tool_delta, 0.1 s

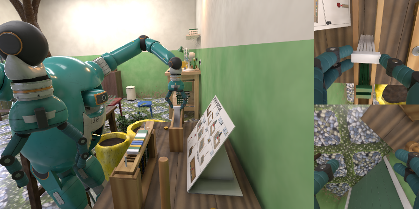R -219 211 315, 0 100 0, 81 0 59, 84, tips 0 -51 145, 12 50 147, -12 50 147. L 94 302 999, 0 100 0, -99 0 15, 38, tips 0 27 145, 12 -28 147, -12 -28 146. Base. Camera 504, -2 28 96, 100 6 0

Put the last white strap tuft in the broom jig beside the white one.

R500500500500500500501t500500500i500500500m500501500 L500501455500500500485t500491498i500510498m500508498
